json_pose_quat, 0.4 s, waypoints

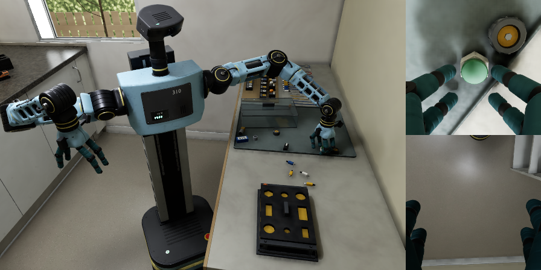R 329 -333 319, 0 0 -100, 57 82 0, 112, tips 19 -66 131, 19 66 131, -19 66 131, -19 -66 131. L 291 649 25, -1 -1 -100, 100 -1 -1, 37, tips 18 27 131, 19 -27 131, -19 -27 131, -19 26 131. Base. Camera 1100 -206 881, -77 27 -58, 36 93 -5
{"right": {"position": [0.329, -0.333, 0.319], "rotation": [0.001, 0.300, 0.954, -0.001], "gripper": 0.112, "thumb": [0.019, -0.066, 0.131], "index": [0.019, 0.066, 0.131], "middle": [-0.019, 0.066, 0.131], "ring": [-0.019, -0.066, 0.131]}, "left": {"position": [0.291, 0.649, 0.025], "rotation": [0.001, -0.711, -0.703, 0.004], "gripper": 0.037, "thumb": [0.018, 0.027, 0.131], "index": [0.019, -0.027, 0.131], "middle": [-0.019, -0.027, 0.131], "ring": [-0.019, 0.026, 0.131]}, "base": [0.000, 0.000, 0.000]}

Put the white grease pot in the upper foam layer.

{"right": {"position": [0.329, -0.334, 0.319], "rotation": [0.002, 0.295, 0.956, -0.002]}, "left": {"position": [0.290, 0.649, 0.024], "rotation": [-0.002, -0.712, -0.703, -0.003], "gripper": 0.027, "thumb": [0.018, 0.022, 0.131], "index": [0.019, -0.022, 0.131], "middle": [-0.019, -0.022, 0.131], "ring": [-0.019, 0.021, 0.131]}}
